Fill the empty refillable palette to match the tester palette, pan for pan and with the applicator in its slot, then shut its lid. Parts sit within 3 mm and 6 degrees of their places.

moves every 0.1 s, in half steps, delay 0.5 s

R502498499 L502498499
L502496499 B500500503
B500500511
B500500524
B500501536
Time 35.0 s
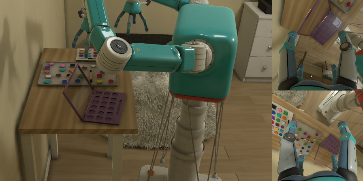C532 R506661651500600500481500402126t500427623i572500623m500572623r428500623e517635717 L468653573500600500519500598126t500573623i573500623m500427623r427500623e492631512

R503496497 L503496497 B500502546
L501498498 B500503554
B500505562
R499496498 B500507568
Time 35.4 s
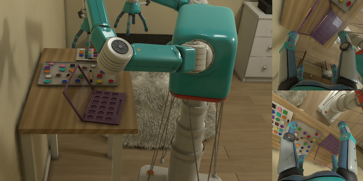C532 R504661650500600500484500401126t500427623i572500623m500572623r428500623e513635716 L469653570500600500516500599126t500573623i573500623m500427623r427500623e495631510

B500509572
L501498498 B500512574
L501498498 B500515574
B500517574
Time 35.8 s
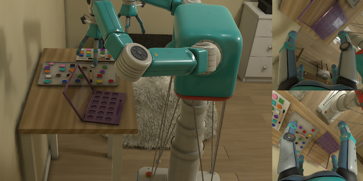C532 R500661638500600500500500400126t500427623i572500623m500572623r428500623e498635705 L478653554500600500500500600126t500573623i573500623m500427623r427500623e512631498

B500520572
B500523569
R502498499 B501525564
B502527560
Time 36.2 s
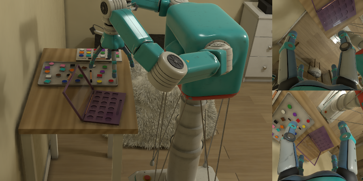C532 R496661623500600500520500402126t500427623i572500623m500572623r428500623e484635691 L491653536500600500480500598126t500573623i573500623m500427623r427500623e532631490

B503529552
B504531540
B505533527
L498496501 B505534512
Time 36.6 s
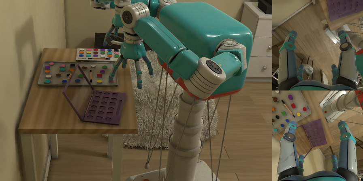C532 R495661605500600500542500409126t500427623i572500623m500572623r428500623e466635665 L511653519500600500458500591126t500573623i573500623m500427623r427500623e565631483

L498498501
R501496504
hold
L502496501
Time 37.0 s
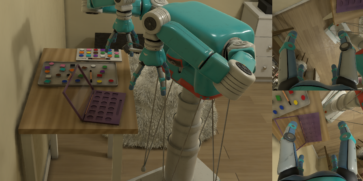C532 R497661593500600500554500416126t500427623i572500623m500572623r428500623e459635649 L524653511500600500446500584126t500573623i573500623m500427623r427500623e583631483

hold
hold
hold
hold
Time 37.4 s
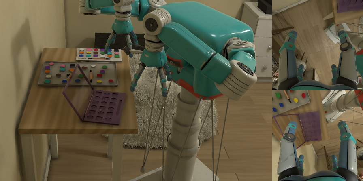C532 R496661594500600500554500416126t500427623i572500623m500572623r428500623e459635649 L523653511500600500446500584126t500573623i573500623m500427623r427500623e582631483

R502496501 L502496501 B500500500
R502484501e501488502 L502484501e498492501
R507466502e502470501 L506466500e498478501
R501454502e504456505 L501454504e497462503
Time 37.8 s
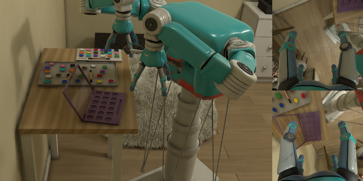C532 R496661594500600500554500416126t500427623i572500623m500572623r428500623e459635649 L523653511500600500446500584126t500573623i573500623m500427623r427500623e582631483

R497454503e503456503 L497454503e497458505
R501456504e502462501 L499456502e497462503
R504464501e502466501 L504464501e502466499
hold
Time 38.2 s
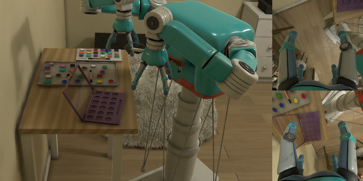C532 R497657594500600500554500416126t500427623i572500623m500572623r428500623e460632649 L524650511500600500446500584126t500573623i573500623m500427623r427500623e583628483

L501496498
R500500500
hold
hold
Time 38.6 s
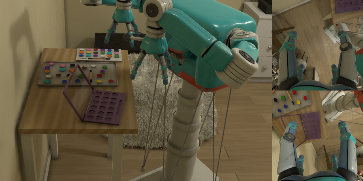C532 R497649594500600500554500416126t500427623i572500623m500572623r428500623e460623650 L523641511500600500446500584126t500573623i573500623m500427623r427500623e581620484

R500498506500506500500t500503500i497500500m500497500r503500500 L503496503
R492506510500514500500t500512500i489500500m500489500r511500500e497488519
R484516523501530502500i488500500m500488500r512500500e492474548
R475524538501548502500t500510499i489500499m500489499r511500499e491464573
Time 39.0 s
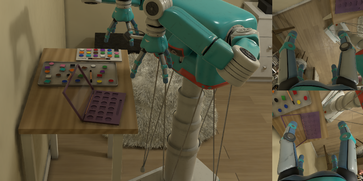C532 R496649594500600500554500416126t500427623i572500623m500572623r428500623e460622650 L522641511500600500446500584126t500573623i573500623m500427623r427500623e581619483

R468532548498562501500t500507499i490500499m500490499r510500499e496462584
R464536551498568501500t500506500i489500500m500489500r511500500e496482584
R467538553500568500500t500505500i488500500m500488500r512500500e496504576
R469538554500570500500t500505500i488500500m500488500r512500500e499512571
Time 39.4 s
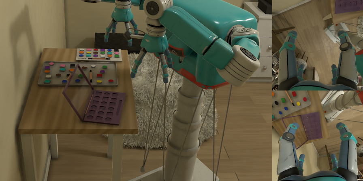C532 R494651596499600500544501410112t500437624i563500624m500563624r437500624e459620655 L522641511500600500446500584126t500573623i573500623m500427623r427500623e581619483

R469540552500570500500t500507500i488500500m500488500r512500500
R468540550500570500500t500508500i488500500m500488500r512500500
R466542549500570500500t500509500i488500500m500488500r512500500
R468546548500570500500t500509500i488500500m500488500r512500500
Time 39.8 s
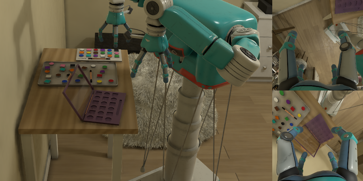C532 R487659606499600500497500400092t500445623i550500623m500550623r450500623e458616672 L523641511500600500446500584126t500573623i573500623m500427623r427500623e581619483

R468548548500570500500t500512500i488500500m500488500r512500500
R470548548500568500500t500512500i493500500m500493500r507500500
R472548547500568500500t500512500i495500500m500495500r505500500
R472550547500570500500t500512500i496500500m500496500r504500500
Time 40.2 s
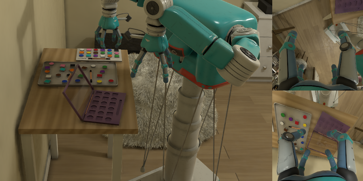C532 R479669617499600500447500415069t500454623i537500623m500537623r463500623e458619686 L523641511500600500446500584126t500573623i573500623m500427623r427500623e581619483

R469550546500570500500t500503499i493500498m500493498r507500498
R469552544500570500500t500509496i481500493m500481493r519500493
R471554539500570500500t500502499i497500499m500497499r503500499
R474558534501570502500t500510498i490500496m500490496r510500496
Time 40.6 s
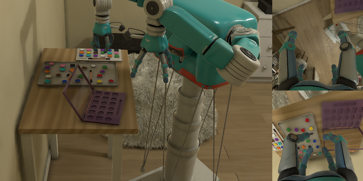C532 R472680627500600501412500453045t500468623i526500623m500526623r474500623e461623698 L523641511500600500446500584126t500573623i573500623m500427623r427500623e581619483

R477562529501570502500t500498502i509500503m500509503r491500503
R479562522500566500500t500499502i508500503m500508503r492500503
R487552512500554500500
R494538502500540500500t500499501
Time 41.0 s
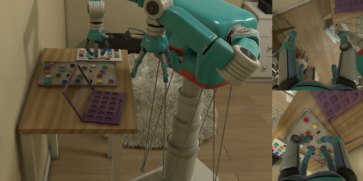C532 R465692636501600501400501503023t500477621i514500620m500514620r486500620e464627707 L523641511500600500446500584126t500573623i573500623m500427623r427500623e581619483

R498522499499526502500
R500510500499514502500
R502502501
hold
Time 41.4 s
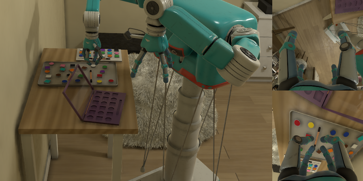C532 R461705641501600501411501545030t500477623i521500622m500521622r479500622e465631710 L523641511500600500446500584126t500573623i573500623m500427623r427500623e581619483

hold
hold
hold
hold
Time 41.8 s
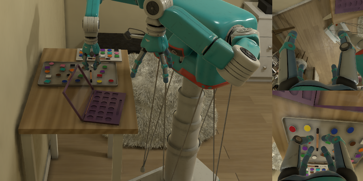C532 R460710640500600500420500560033t500477623i523500623m500523623r477500623e465635710 L523641511500600500446500584126t500573623i573500623m500427623r427500623e581619483

R502494501
R502492501
hold
hold
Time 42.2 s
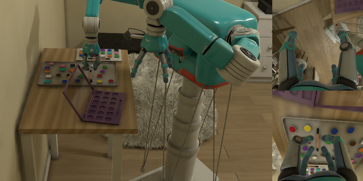C532 R460710640500600500420500560033t500477623i523500623m500523623r477500623e465635710 L523641511500600500446500584126t500573623i573500623m500427623r427500623e581619483

hold
R499502502499500498500
R499510504
R498526509502502499500
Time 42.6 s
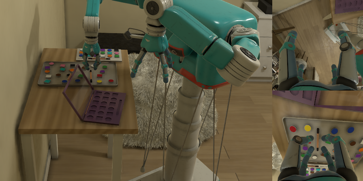C532 R460709640500600500420500560033t500477623i523500623m500523623r477500623e465635710 L523641511500600500446500584126t500573623i573500623m500427623r427500623e581619483

R498542509
R500554506500502500500
R499556502
R501544502
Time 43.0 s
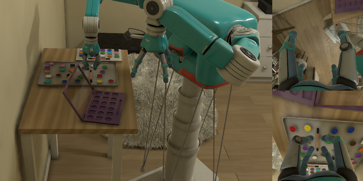C532 R460710641501600500420501560033t500477623i523500623m500523623r477500623e465635710 L523641511500600500446500584126t500573623i573500623m500427623r427500623e581619483

R501530502
R502516499
R500506500
R500500500
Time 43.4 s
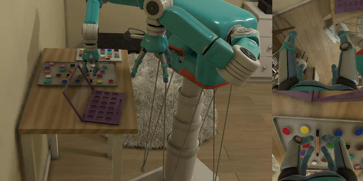C532 R460722642501600501421501561033t500477623i523500623m500523623r477500623e465641709 L523641511500600500446500584126t500573623i573500623m500427623r427500623e581619483

hold
hold
Rt500505500i496500500m500496500r505500500
hold
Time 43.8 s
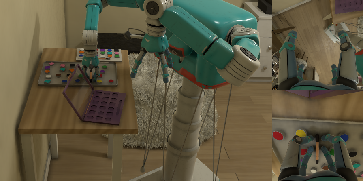C532 R459726642501600500421501561033t500477623i523500623m500523623r477500623e465644708 L523641511500600500446500584126t500573623i573500623m500427623r427500623e581619483

Rt500505500i496500500m500495500r505500500
R502500501500502500500t500505500i496500500m500495500r505500500
Rt500505500i496500500m500495500r505500500
Rt500505500i496500500m500495500r505500500
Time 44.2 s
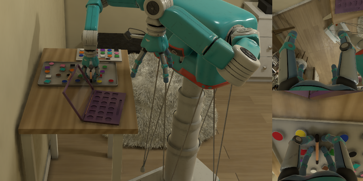C532 R459726642501600500421501561031t500478623i522500623m500522623r478500623e465644708 L523641511500600500446500584126t500573623i573500623m500427623r427500623e581619483

Rt500505500i495500500m500495500r505500500
R501498502t500505500i495500500m500497500r505500500
R501494502t500502499i497500499m500497499r503500499
R502488499t500503497i496500497m500495497r504500497
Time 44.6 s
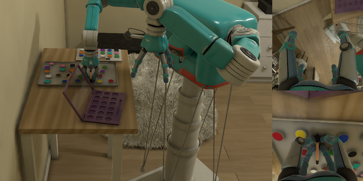C532 R460726642501600500421501561019t500484623i517500623m500517623r484500623e465644708 L523641511500600500446500584126t500573623i573500623m500427623r427500623e581619483

R508476492
R519468480500502500500t500503498i497500498
R538472456500506500500t500502499m500496498e485502467
R550482434500508500500e476514444
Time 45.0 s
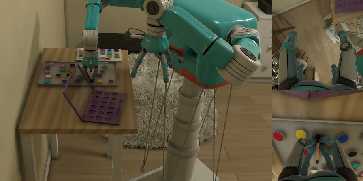C532 R460726642501600500421501561014t500487624i515500624m500515624r486500624e465644708 L523641511500600500446500584126t500573623i573500623m500427623r427500623e581619483

R555490421500508500500
R555492412500508500500
R549494406500508500500
R545496400500510500500
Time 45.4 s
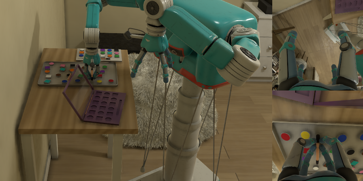C532 R462722639501600500422501562014t500487623i515500622m500514623r487500623e464643707 L523641511500600500446500584126t500573623i573500623m500427623r427500623e581619483

R543496401500510500500
R542496403498508501500e502524396
R540498406498508501500e507514398
R539500408501510502500
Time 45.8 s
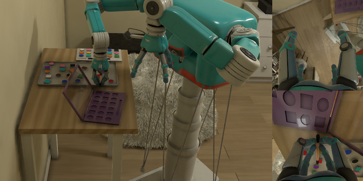C532 R475720618501600500426501568014t500487623i515500622m500514623r487500623e459650687 L523641511500600500446500584126t500573623i573500623m500427623r427500623e581619483

R539500408500510500500
R540500412498508501500
R532504429498506501500
R525510447498504501500
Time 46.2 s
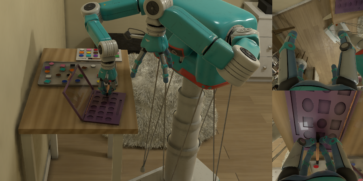C532 R484721597501600500431501572014t500487623i515500622m500514623r487500622e459656664 L523641511500600500446500584126t500573623i573500623m500427623r427500623e581619483

R514512469500504500500
R506510486
R503506497
R502502499498500501500
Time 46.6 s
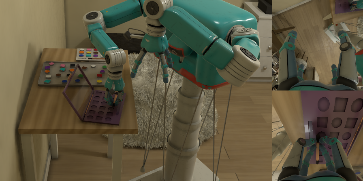C532 R493722579501600500436500577014t500487623i515500622m500514623r487500622e465659646 L523641511500600500446500584126t500573623i573500623m500427623r427500623e582619483

hold
hold
hold
R505498503500496500500
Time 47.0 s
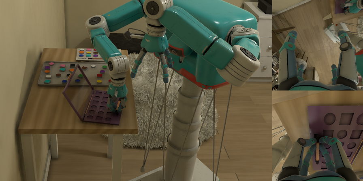C532 R495725575501600500437500578014t500487623i515500622m500514623r487500622e468661641 L523641511500600500446500584126t500573623i573500623m500427623r427500623e582619483

R507500502498494501500
hold
R502496501496500501500
R504496501494500502500
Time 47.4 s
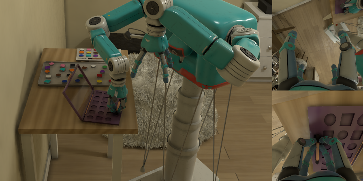C532 R494725574501600500437501578014t500487623i515500622m500514623r487500622e468661641 L523641511500600500446500584126t500573623i573500623m500427623r427500623e582619483

R506496500494500502500
R506498500494500502500
R507498502494500500500
R504496505r502500499
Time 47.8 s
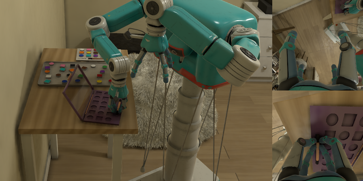C532 R495725575500600498435502576014t500487623i515500622m500514623r487500622e468662642 L523641511500600500446500584126t500573623i573500623m500427623r427500623e582619483

R502498508498500501500
R500498506498500501500
R499496504
R499496502
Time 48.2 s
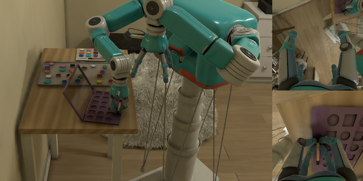C532 R496725575500600494435505576014t500487623i515500622m500514623r487500622e467662644 L523641511500600500446500584126t500573623i573500623m500427623r427500623e582619483

hold
hold
Rm500497499r502500500
Rt500501500i499500500m500499500r501500500
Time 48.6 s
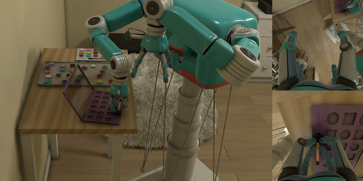C532 R496725576500600492435506576014t500487623i515500622m500514622r486500622e467663645 L523641511500600500446500584126t500573623i573500623m500427623r427500623e582619483

R500494500502500501500t500499500i501500500m500501500r499500500
R500492500506500500500t500498500i502500500m500502500r498500500
R502488499510500499500t500496500i504500500m500503500r496500500
R502482501510500499500t500495500i505500500m500504500r495500500
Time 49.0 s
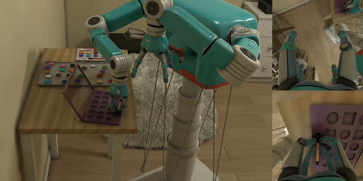C532 R496725576500600493435506576014t500487623i515500622m500514622r486500622e467663645 L523641511500600500446500584126t500573623i573500623m500427623r427500623e582619483

R500474506506500498500t500493500i507500500m500507500r493500500
R495470518504498499500t500494500i504500500e488478510
R484468542i503500500e477472535
R476468565500498500500e471478562
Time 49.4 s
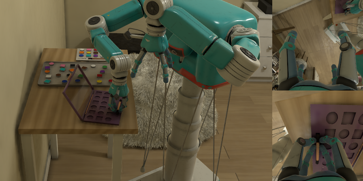C532 R496724576500600497435502576018t500485623i517500623m500516623r484500623e467662643 L523641511500600500446500584126t500573623i573500623m500427623r427500623e582619483

R467480584500498500500r499500500e472488587
R460492596500498500500e476488600
R459498599500496500500e481484605
R459498599e488480607
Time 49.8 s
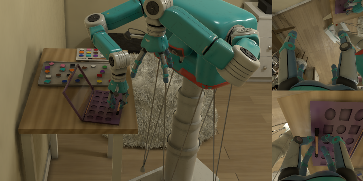C532 R494719580500600500435500576031t500477623i522500623m500522623r478500623e464657646 L523641511500600500446500584126t500573623i573500623m500427623r427500623e582619483

R456498595500498500500e497478602
R453496592500496500500e503472601
R448494591
R446494590502498499500
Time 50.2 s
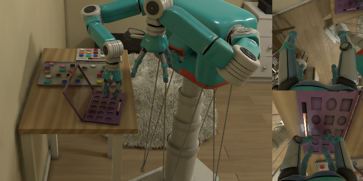C532 R485717599500600500433500574033t500477623i523500623m500523623r477500623e459654666 L523641511500600500446500584126t500573623i573500623m500427623r427500623e582619483

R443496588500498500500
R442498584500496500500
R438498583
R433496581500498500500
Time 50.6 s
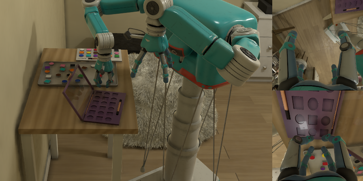C532 R474717619500600500431501573033t500477623i523500623m500523623r477500623e459648688 L523641511500600500446500584126t500573623i573500623m500427623r427500623e582619483

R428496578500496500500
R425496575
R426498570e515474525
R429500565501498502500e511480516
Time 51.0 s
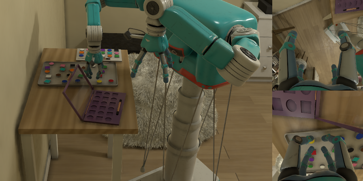C532 R463717635501600500430501571033t500477623i523500623m500523623r477500623e462643703 L523641511500600500446500584126t500573623i573500623m500427623r427500623e582619483

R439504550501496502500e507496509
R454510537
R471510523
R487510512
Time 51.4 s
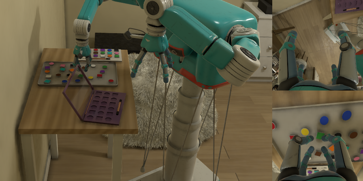C532 R445717653501600500429501570033t500477623i523500623m500523623r477500623e468636716 L523641511500600500446500584126t500573623i573500623m500427623r427500623e582619483

R495506505
R499502502
hold
hold
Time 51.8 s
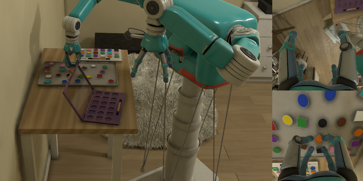C532 R434719661500600500427500569033t500477623i523500623m500523623r477500623e469636717 L523641511500600500446500584126t500573623i573500623m500427623r427500623e582619483

hold
R506506498
R509516495
R507522496
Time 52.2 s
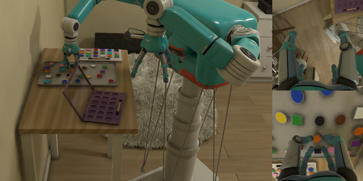C532 R433721662500600500428500569033t500477623i523500623m500523623r477500623e469636717 L523641511500600500446500584126t500573623i573500623m500427623r427500623e582619483

R502520499
R501514502
R502506499
R502500499
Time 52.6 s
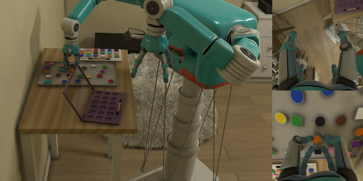C532 R434723661500600500427500569033t500477623i523500623m500523623r477500623e469637716 L523641511500600500446500584126t500573623i573500623m500427623r427500623e582619483

hold
hold
Rt500504500i496500500m500496500r504500500
R502498501
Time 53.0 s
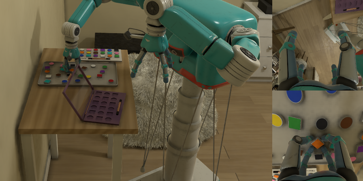C532 R434726661500600500428500569032t500477623i523500623m500523623r477500623e469640715 L523641511500600500446500584126t500573623i573500623m500427623r427500623e582619483

Rt500504500
Rt500504500i496500500m500496500r504500500
R501494502t500504500i496500500m500496500r504500500
R500488500t500501500i496500500m500498500r504500500
R507478496500498500500t500502498i497500498m500496498r503500498
R520470488500496500500i496500498r504500498
